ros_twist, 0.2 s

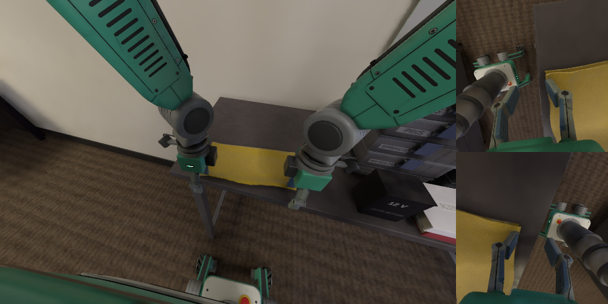R 335 -117 749, 0 0 -100, -100 1 0, 49. L 335 128 750, 0 1 -100, 100 -1 0, 49. Base. Camera 122 14 1112, 67 12 -74, 18 -98 0

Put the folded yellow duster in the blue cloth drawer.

right_twist: {linear: {x: -0.031, y: 0.000, z: 0.067}, angular: {x: 0.00, y: 0.00, z: 0.00}}
right_gripper: {position: 0.049}
left_twist: {linear: {x: -0.033, y: -0.002, z: 0.065}, angular: {x: -0.01, y: 0.01, z: 0.00}}
left_gripper: {position: 0.049}
cmd_vel: {linear: {x: 0.000, y: 0.000}, angular: {z: 0.00}}
